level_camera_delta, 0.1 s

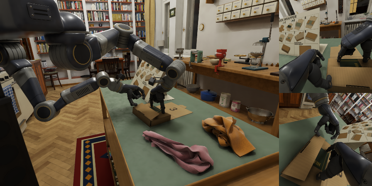R 76 323 726, 0 100 0, -50 0 87, 60, tips 16 -5 124, 14 96 126, 6 44 72, -10 41 64, -21 39 58. L -7 317 793, 50 85 -16, -59 20 -78, 37, tips 16 -11 113, 15 -82 115, 7 -44 74, -10 -40 66, -21 -39 59. Base. Camera 368, -1 32 95, 100 4 0

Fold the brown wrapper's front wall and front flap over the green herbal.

R500505499500500500499t499501500i501500500m500500500r500500500l500500500 L500508499500500500498t500499500i500501500m500500500r500500501l500500500 B500500500
